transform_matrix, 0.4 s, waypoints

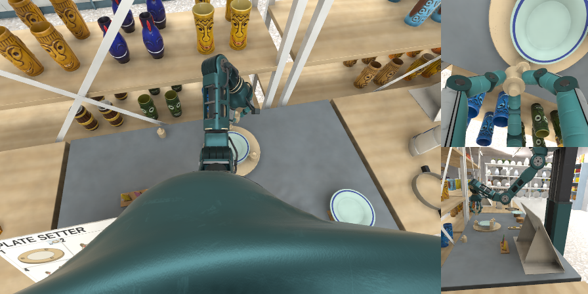R 535 -148 134, 0 -1 -100, 7 100 -1, 26, tips 0 -22 151, 18 10 151, -19 11 151. Base. Camera 92 -11 775, 44 -8 -89, -17 -99 0
matrix: -0.998 0.070 0.000 0.535 0.070 0.998 -0.009 -0.148 -0.001 -0.009 -1.000 0.134; gripper: 0.026; thumb: 0.000 -0.022 0.151; index: 0.018 0.010 0.151; middle: -0.019 0.011 0.151
base: 0.000 0.000 0.000

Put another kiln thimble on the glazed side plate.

matrix: -0.994 0.105 0.002 0.543 0.105 0.994 0.000 -0.128 -0.002 0.000 -1.000 0.135; gripper: 0.012; thumb: 0.000 -0.008 0.145; index: 0.002 0.000 0.143; middle: -0.002 0.001 0.142
